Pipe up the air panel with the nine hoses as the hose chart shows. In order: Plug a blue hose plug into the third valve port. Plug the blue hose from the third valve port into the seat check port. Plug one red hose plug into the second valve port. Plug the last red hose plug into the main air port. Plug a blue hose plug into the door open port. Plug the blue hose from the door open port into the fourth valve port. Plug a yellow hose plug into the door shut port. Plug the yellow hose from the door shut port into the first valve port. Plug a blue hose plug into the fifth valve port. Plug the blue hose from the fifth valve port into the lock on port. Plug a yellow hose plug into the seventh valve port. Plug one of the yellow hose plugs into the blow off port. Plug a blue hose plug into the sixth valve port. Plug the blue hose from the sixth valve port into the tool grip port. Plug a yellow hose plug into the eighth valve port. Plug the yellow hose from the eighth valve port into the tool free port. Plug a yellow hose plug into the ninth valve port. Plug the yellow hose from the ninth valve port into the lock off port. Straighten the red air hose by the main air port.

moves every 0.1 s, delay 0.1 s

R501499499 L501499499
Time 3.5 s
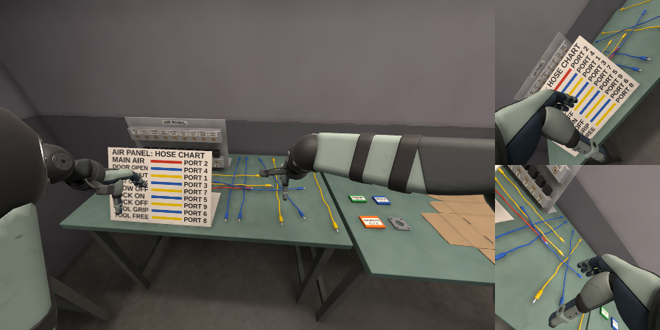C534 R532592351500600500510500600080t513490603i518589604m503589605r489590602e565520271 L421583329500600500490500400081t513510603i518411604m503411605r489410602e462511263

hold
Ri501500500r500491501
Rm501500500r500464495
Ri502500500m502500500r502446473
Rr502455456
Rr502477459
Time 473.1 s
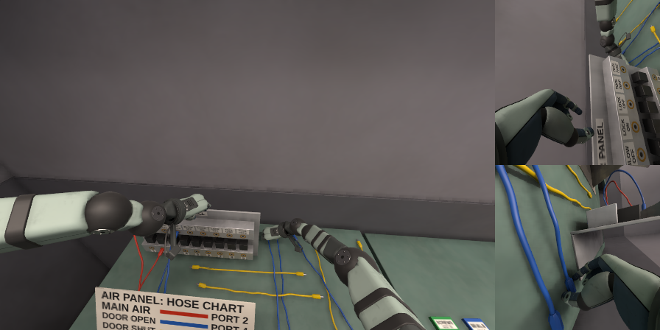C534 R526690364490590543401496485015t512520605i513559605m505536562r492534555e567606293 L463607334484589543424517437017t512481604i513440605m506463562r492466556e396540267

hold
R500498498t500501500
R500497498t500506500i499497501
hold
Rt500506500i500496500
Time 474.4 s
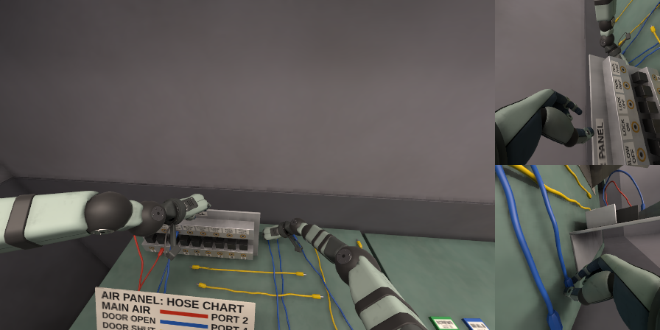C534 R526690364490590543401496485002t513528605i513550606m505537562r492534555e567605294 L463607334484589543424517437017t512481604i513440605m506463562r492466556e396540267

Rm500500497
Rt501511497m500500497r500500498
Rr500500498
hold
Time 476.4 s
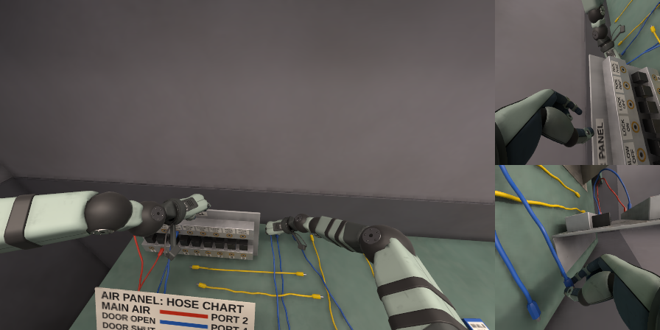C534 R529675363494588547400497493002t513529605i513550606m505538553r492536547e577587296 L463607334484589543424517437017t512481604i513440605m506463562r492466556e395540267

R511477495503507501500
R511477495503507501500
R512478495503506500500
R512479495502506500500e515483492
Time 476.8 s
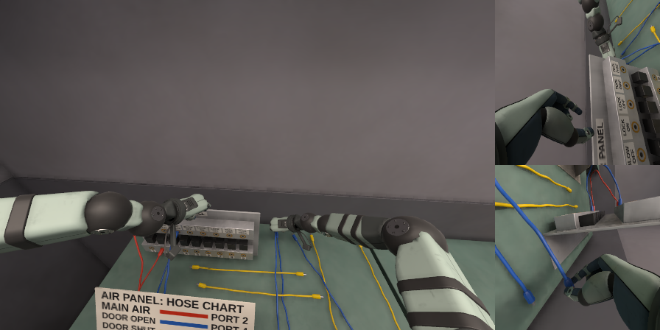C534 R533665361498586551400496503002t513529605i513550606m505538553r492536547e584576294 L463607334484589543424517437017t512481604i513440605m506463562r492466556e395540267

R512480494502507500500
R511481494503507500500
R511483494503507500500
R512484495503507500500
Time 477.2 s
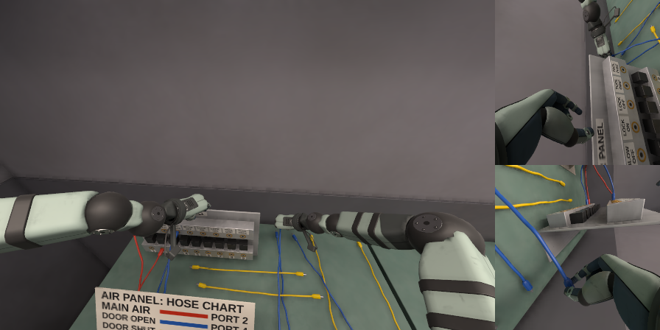C534 R538658359503584554401496512002t513529605i513550606m505538553r492536547e590569291 L463607334484589543424517437017t512481604i513440605m506463562r492466556e395540267

R512484496503507500500
R513484496503508500500
R514485495503508500500
R514485495503508500500
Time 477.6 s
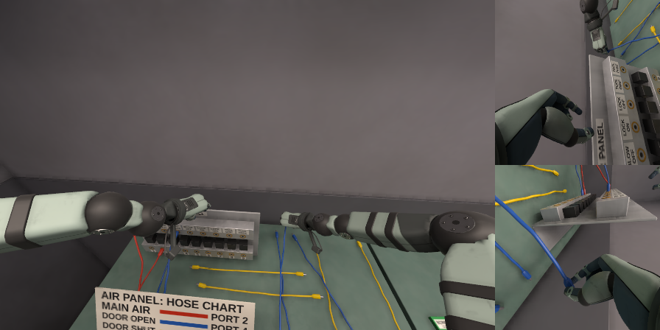C534 R544650358510581557403495524002t513529605i513550606m505538553r492536547e596562286 L463607334484589543424517437017t512481604i513440605m506463562r492466556e395540267

R515485495503508500500
R515486495503508500500
R516487495503507500500
R516487495503507499500e512496489
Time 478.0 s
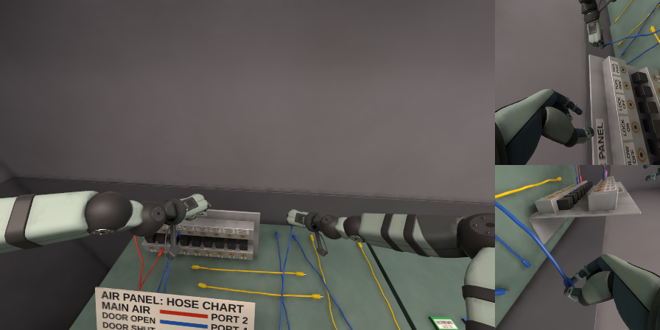C534 R550645357516579559406494534002t513529605i513550606m505538553r492536547e599559283 L463607334484589543424517437017t512481604i513440605m506463562r492466556e395540267

R516488494503508499500
R516488495503508500500
R515490495503507500500
R513493496502506500500
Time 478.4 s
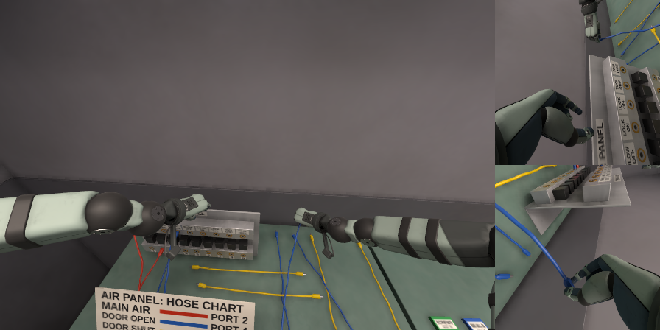C534 R557640355523576560410493544002t513529605i513550606m505538553r492536547e604557277 L463607334484589543424517437017t512481604i513440605m506463562r492466556e395540267

R510495497502504500500
R507496498502503500500
R504497498501502500500
hold
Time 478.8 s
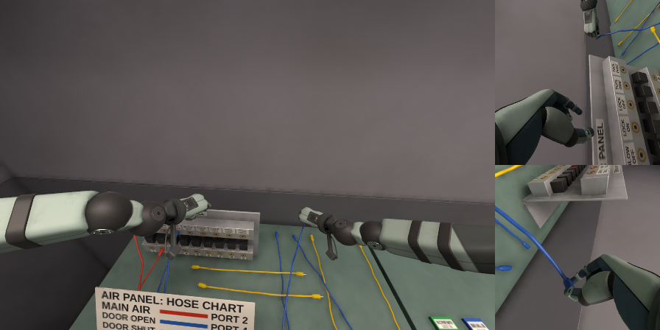C534 R561638354527575561413491549002t513529605i513550606m505538553r492536547e607556275 L463607334484589543424517437017t512481604i513440605m506463562r492466556e395540267

hold
hold
hold
hold
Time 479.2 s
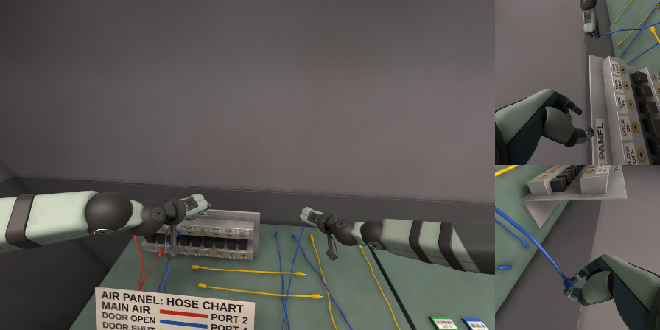C534 R561638354527575561413491549002t513529605i513550606m505538553r492536547e607556274 L463607334484589543424517437017t512481604i513440605m506463562r492466556e395540267

R499500499
hold
hold
hold
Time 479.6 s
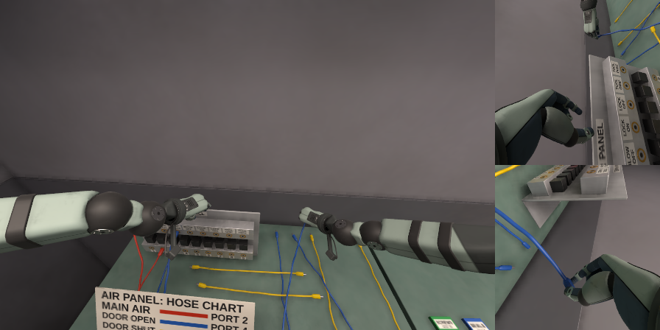C534 R561638354527575561413491549002t513529605i513550606m505538553r492536547e607556275 L463607334484589543424517437017t512481604i513440605m506463562r492466556e395540267

hold
hold
hold
hold
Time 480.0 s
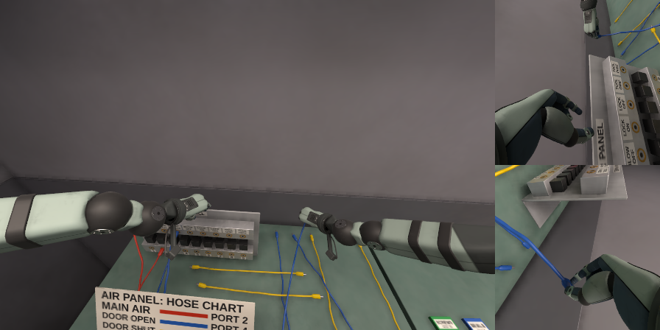C534 R561638354527575561413491549000t513530604i514548605m505538552r492536547e607556275 L463607334484589543424517437017t512481604i513440605m506463562r492466556e395540267

hold
hold
B497495500
B493488500
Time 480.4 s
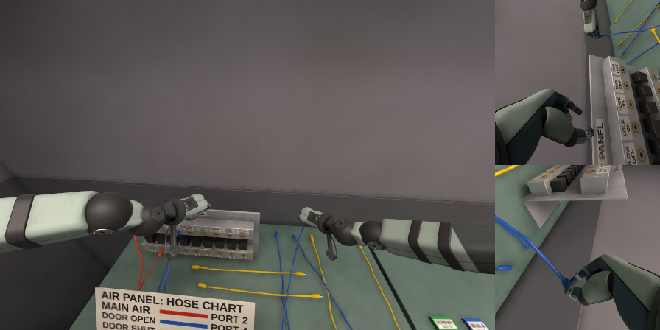C534 R561638354527575561413491549000t513530604i514548605m505538552r492536547e607556275 L463607334484589543424517437017t512481604i513440605m506463562r492466556e395540267

B488479500
B483471500
B478464500
B474458500
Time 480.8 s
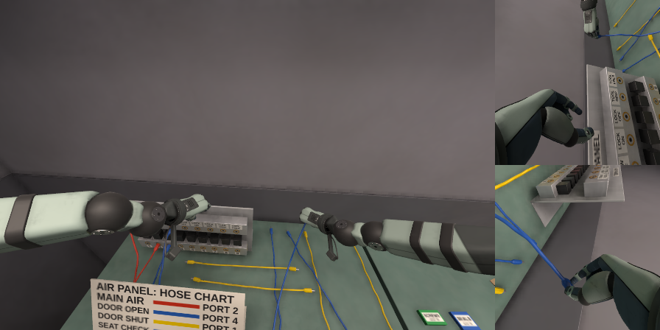C534 R562638353527575560413492549000t513530604i514548605m505538552r492536547e607556275 L464607334484589543424517437017t512481604i513440605m506463562r492466556e395539268

B471451499
B469447499
B466443500
B464440500
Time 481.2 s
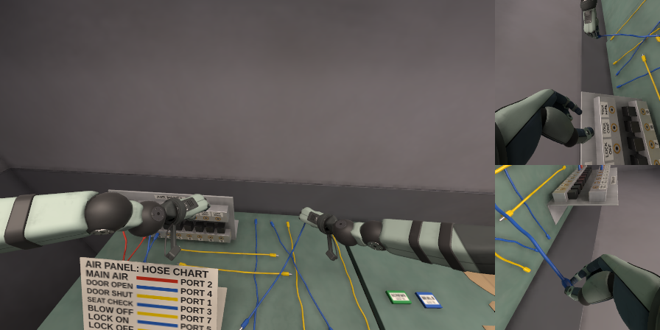C534 R561638354527575560413492549000t513530604i514548605m505538552r492536547e607556274 L463607334484589543424517437017t512481604i513440605m506463562r492466556e396540267

B464439500
B464439499
B464440500
B465442500
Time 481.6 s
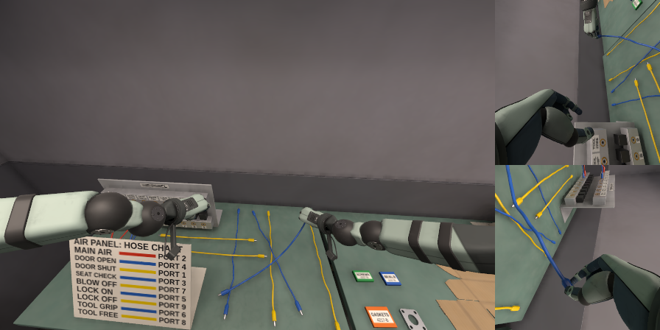C534 R561638354527575561413491549000t513530604i514548605m505538552r492536547e606556275 L463607334484589543424517437017t512481604i513440605m506463562r492466556e395540268

B467444500
B470449499
Rt502508498i501493498 B473455499
Ri501494498m500500501 B477462500
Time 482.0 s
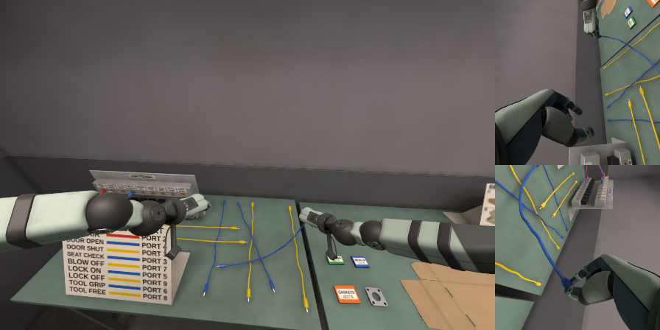C534 R561638355526575561413491549000t513534603i514544604m505538552r492536547e605556275 L463607335483589543424517437017t512481604i513440605m506463562r492466556e394540268

Rt500503499i501497499m500500502r500500501 B481468500
Rt500504498i501495498m500500501 B485475500
Rt499499501i500501501m500499509r500498508 B505509500
Rt499500501i499500501
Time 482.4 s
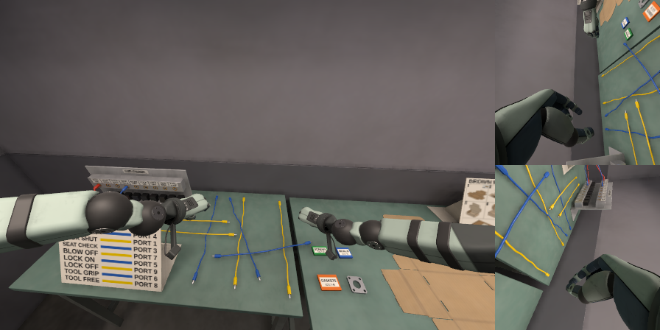C534 R560638355526575561413491549000t514535603i515544604m505538554r492536548e604556276 L462607335483589543424517437017t512481604i513440605m506463562r492466556e393540269

Ri499499501
Rt499503500i500497500 L487505506
Rt500502499
Rt500507498i501493498m500500499r500500499
